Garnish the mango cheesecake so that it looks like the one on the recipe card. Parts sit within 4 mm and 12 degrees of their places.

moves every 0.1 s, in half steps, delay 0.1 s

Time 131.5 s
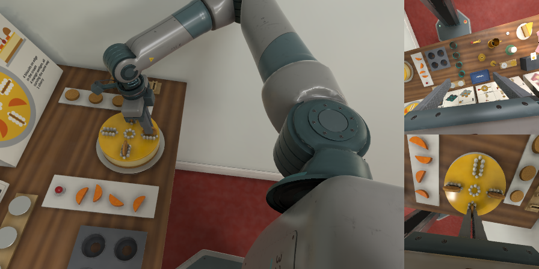C556 R484676365519598499503500600005e542584405 L436595205500600500482500402128e441565129

R501502498
hold
hold
hold
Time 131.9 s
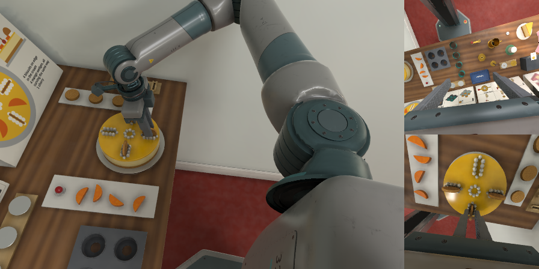C556 R484677366519598499503500600019e542584405 L436595205500600500482500402128e441565129

hold
R501488498
R500476500
R500456500500496500500
R500444500500490500500
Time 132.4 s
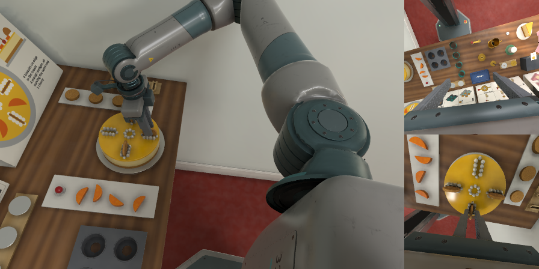C556 R484676366519598499503500600019e542584405 L436595205500600500482500402128e441565129

R500450500500478500500
R497464505500466500500
R492482514501456498500
R483492529501450498500
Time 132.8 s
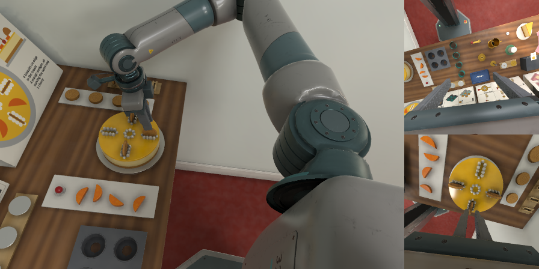C556 R483668367519598502488500599019e543582405 L436595205500600500482500402128e441565129

R466496554500448500500
R451496580500448500500
R437496605500446500500
R429496618502446501500e470492496
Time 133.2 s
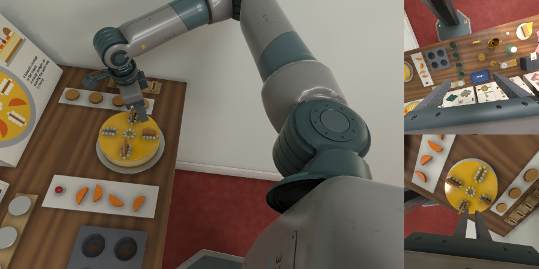C556 R478668375518598506465501594019e541582405 L436595205500600500482500402128e441565129

R426496628502446501500
R426496631502446501500
R428498632502446501500
R426500631502446501500
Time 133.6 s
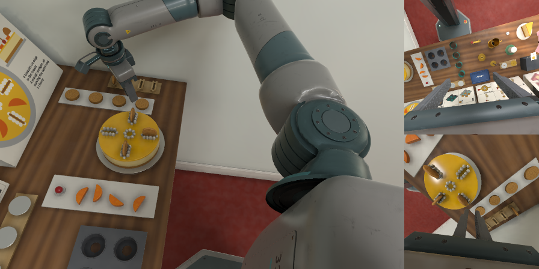C556 R465668397515598511437501577019e536581404 L436595205500600500482500402128e441565129

R427500629503446502500
R427498629503446502500
R428498627503446502500
R432496625502446501500
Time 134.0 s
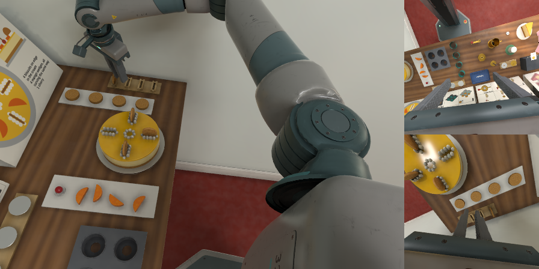C556 R453669417511598515417501556019e529582402 L436595205500600500482500402128e441565129

R441500609502446501500
R453504589502446501500e452502484
R468522560502446504500
R479540536502448504500
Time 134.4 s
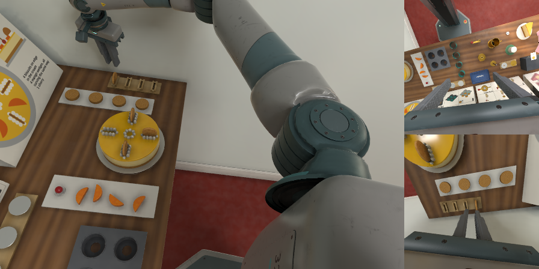C556 R445670432507598517405501531019e521583400 L435595205500600500482500402128e441565129

R490560517503456502500
R494566506502464501500
R496556500
R497540498502488501500
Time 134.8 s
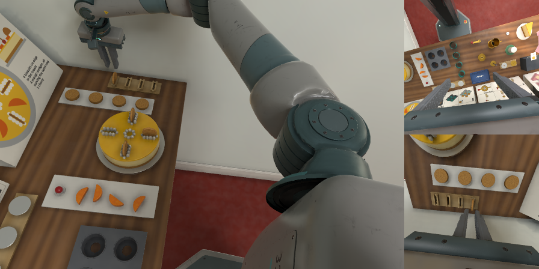C556 R443678434503598518401501511019e520585399 L436595205500600500482500402128e441565129

hold
hold
hold
hold
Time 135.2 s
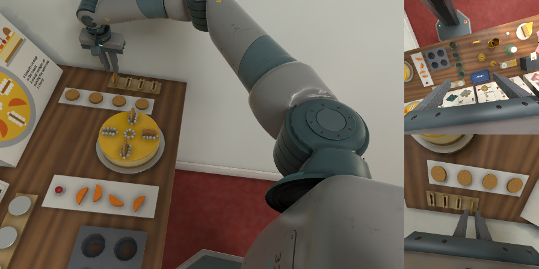C556 R443682434502598519400500508019e519587399 L436595205500600500482500402128e441565129

hold
R504516498
R504532498
R504546498
R504548500
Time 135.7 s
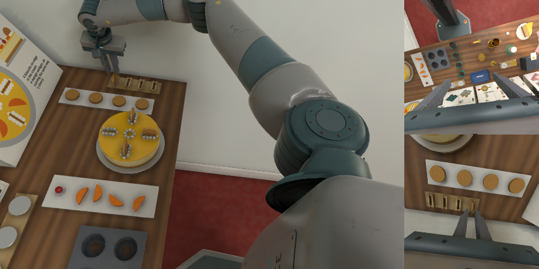C556 R443685434502598519400500508019e519588399 L436595205500600500482500402128e441565129

R503538499
R503526499
hold
hold
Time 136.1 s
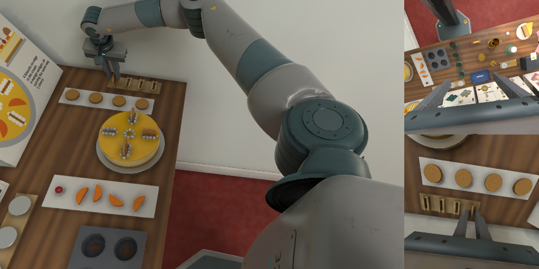C556 R443692435502598519400500508019e517592398 L436595205500600500482500402128e441565129

R501500498
hold
R501498498500500500487
hold
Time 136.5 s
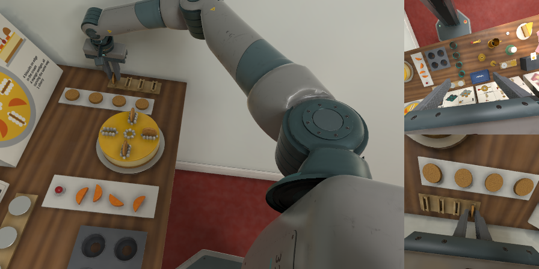C556 R443692435502598519400500508017e517592397 L436595205500600500482500402128e441565129

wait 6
R502496497
hold
hold
hold
R501486498
R501474498500502500500
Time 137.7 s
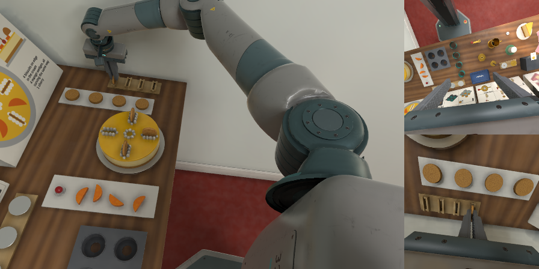C556 R443692435502598519400500508005e517592397 L436595205500600500482500402128e441565129

R501446498500510500500
R503420499500520500500
R503396495500532500500
R506384485500542500500
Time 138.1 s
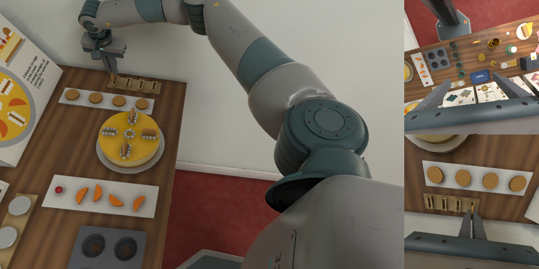C556 R443682435503598519401500516005e519588399 L436595205500600500482500402128e441565129

R510382467500548500500
R514386448500550500500
R515404423498552499500
R515426402498552499500e505468503
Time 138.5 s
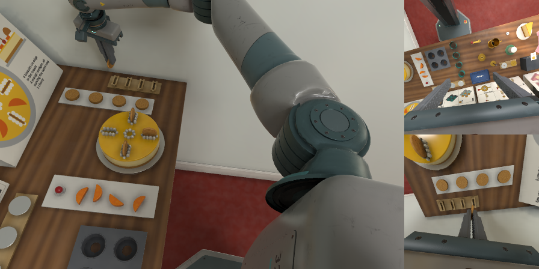C556 R445665428507598518409499541005e522581400 L436595205500600500482500402128e441565129

R517456387499552497500e500478500
R519478379499552497500e494486499
R517490376498552499500
R515496375498552499500
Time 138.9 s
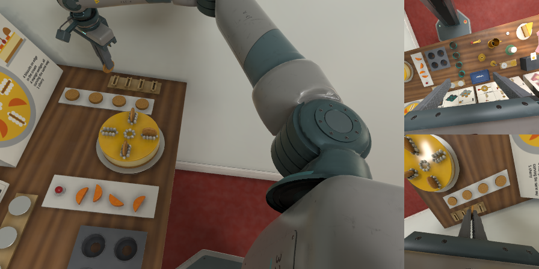C556 R447660414512598515421500562005e523579401 L436595205500600500482500402128e441565129

R514496372500552500500
R515496370498552499500
R517496367498550499500
R519494368498550499500
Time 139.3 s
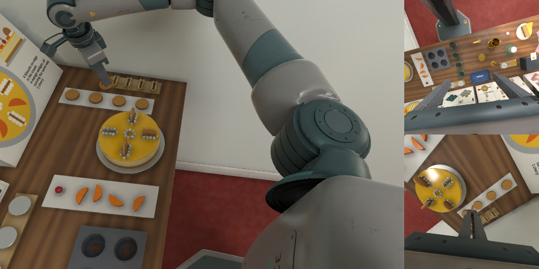C556 R449660392515598511444500583005e521579400 L436595205500600500482500402128e441565129

R517496371498552499500e471500490
R515498382500552500500e469498489
R513498401498552499500
R512498424500552500500
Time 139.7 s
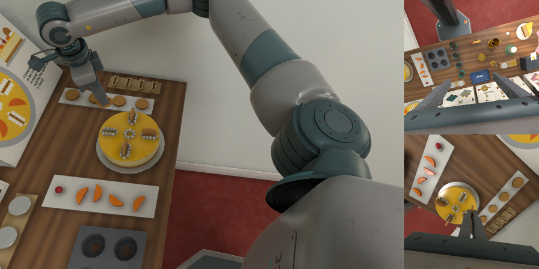C556 R451659374518598507468499595005e518579399 L436595205500600500482500402128e441565129

R510498448498552499500
R507500467500550500500
R504506481500542500500
R503510490500532500500
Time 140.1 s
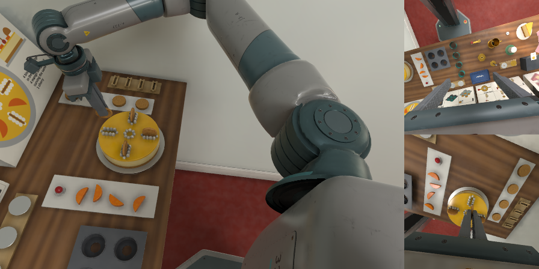C556 R452659367519598502492500600005e517579398 L436595205500600500482500402128e441565129

R500512496500520500500
R499510497
hold
hold
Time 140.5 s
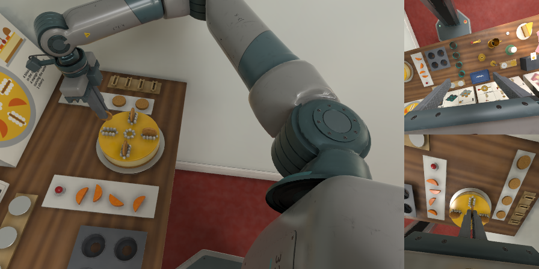C556 R452662367519598499503500600005e517580398 L436595205500600500482500402128e441565129

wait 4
R503498499
hold
hold
R504520498
R506544497
R506564497
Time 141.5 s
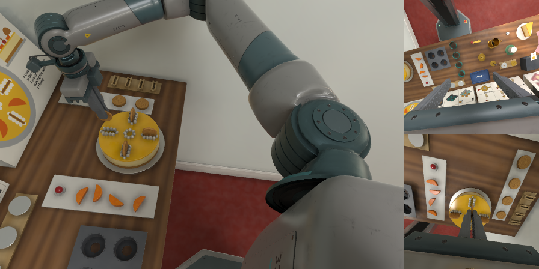C556 R452663367519598500503500600005e517581398 L436595205500600500482500402128e441565129

R505572499499500502500
R503562499
R503548499
R501532498
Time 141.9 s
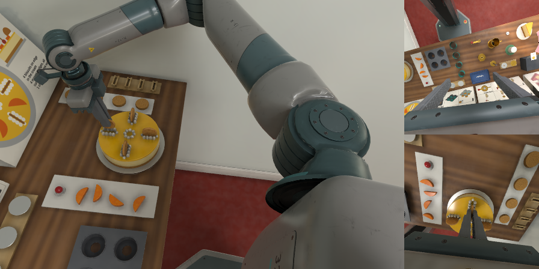C556 R453674367519598499503500600005e516585398 L435595205500600500482500402128e441565129

R502520497
R501512498
R501506498500500500515
R501502498500500500513
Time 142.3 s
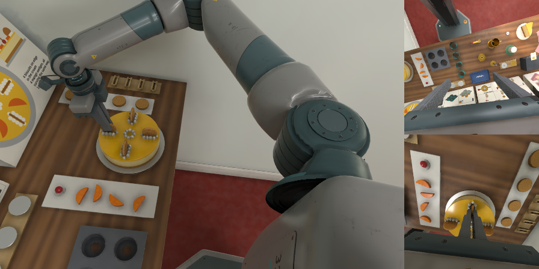C556 R453677366519598499503500600005e516586398 L436595205500600500482500402128e441565129

hold
hold
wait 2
R501486498
R501472498
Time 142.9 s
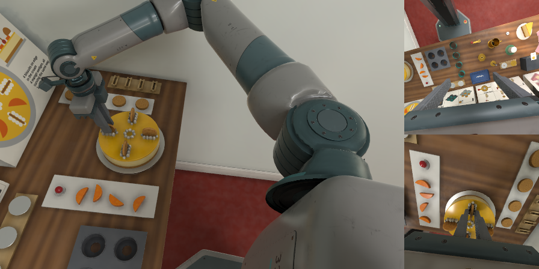C556 R453678366519598499503500600018e516587397 L436595205500600500482500402128e441565129

R502452497e499476502
R507440488502504501500
R511448465501510503500
R516466440501518505509
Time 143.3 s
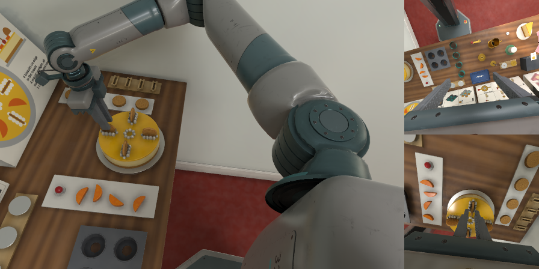C556 R453671366518598499504500600018e516584398 L436595205500600500482500402128e441565129

R521486408501526510500
R527496386502534513500
R530500369502540513500
R531502359503542515500
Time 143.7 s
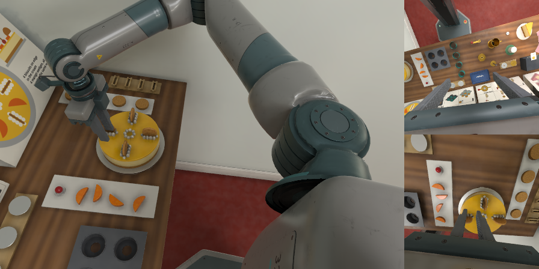C556 R456669350512599498521499598027e517583398 L436595205500600500482500402128e441565129

R530514353503544515500e454514480
R530532353504544514500
R531558363504540514500
R531580379503536511500
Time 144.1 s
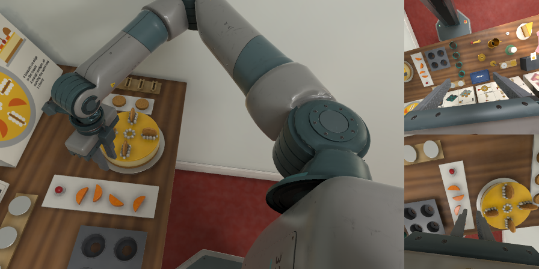C556 R461673328504600499542499591027e508587394 L436595205500600500482500402128e441565129

R525592408502528508500
R517592438501518505500
R508572466
R505548484
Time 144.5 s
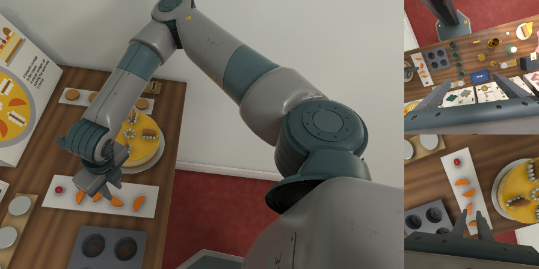C556 R463685317501600500553499585027e502595390 L435595205500600500482500402128e441565129

hold
R504510498
hold
hold
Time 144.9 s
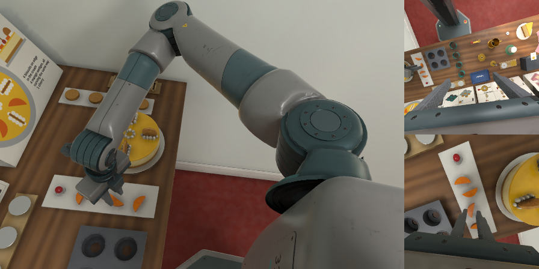C556 R464690315500600500553500584027e501599388 L436595205500600500482500402128e441565129

hold
R497510498500504500500
R492524498500506500500e489508491
R490534497
R495536497
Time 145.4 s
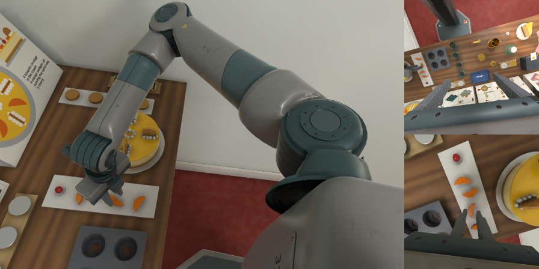C556 R463692315500600500555500584027e500600387 L436595205500600500482500402128e441565129

R499530497
R501520498
hold
R500504500
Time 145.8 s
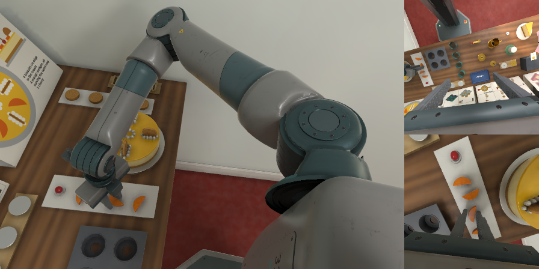C556 R462697315500600500556500583027e499602386 L435595205500600500482500402128e441565129

hold
hold
hold
R503498499500500500491
